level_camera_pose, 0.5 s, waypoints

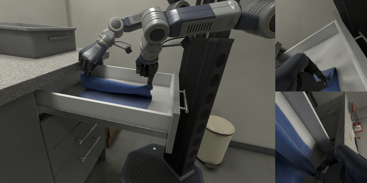R -206 210 613, -44 88 15, -31 0 -95, 0, tips 15 38 126, 16 53 126, 6 45 63, -10 43 56, -22 42 51. L 58 208 537, 0 100 -1, 2 -1 -100, 0, tips 15 -38 125, 16 -53 126, 6 -45 62, -10 -43 56, -22 -42 51. Camera 1067, 3 41 91, 100 -7 0
R449552403456588515469500405000t500500500i500500500m500500500r500500500l500500500 L514552384500600499502499400000t500500500i500500500m500500500r500500500l500500500

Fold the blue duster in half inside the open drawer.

R446565393456589515468501405000t503527489i505474487l501499501 L511564373500600500503500400000t506458476i510543472m500501501
